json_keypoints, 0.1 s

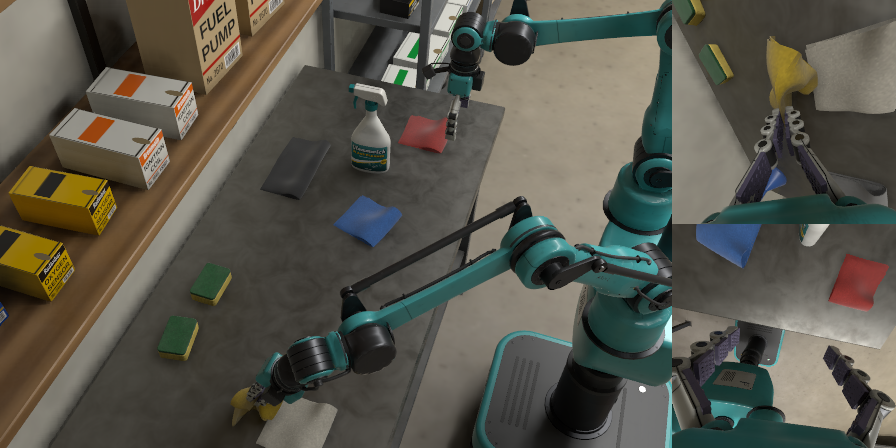R 502 -154 237, 0 0 -100, 0 -100 0, 116. L 689 628 120, 50 -3 -87, -86 6 -50, 3. Camera 274 1207 1399, 25 -61 -75, -94 -35 -2
{"right": {"points": [502.7, -153.8, 357.2, 502.4, -86.0, 237.1, 502.5, -222.0, 237.3]}, "left": {"points": [628.9, 631.8, 223.6, 678.6, 628.5, 113.8, 698.9, 627.1, 125.5]}}

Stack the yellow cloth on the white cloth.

{"right": {"points": [501.8, -154.0, 357.5, 501.6, -86.1, 237.5, 501.7, -222.1, 237.6]}, "left": {"points": [590.8, 641.5, 198.2, 640.1, 638.0, 88.4, 657.5, 636.8, 98.1]}}
